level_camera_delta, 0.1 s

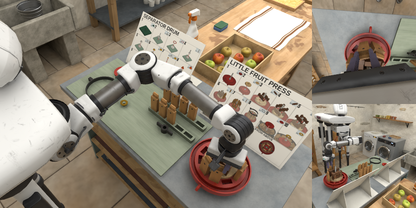R 230 765 383, 0 100 0, -88 0 47, 29. Base. Camera 931, 1 75 66, 100 -2 0

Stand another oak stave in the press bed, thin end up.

R500505500500500500471 B500500500
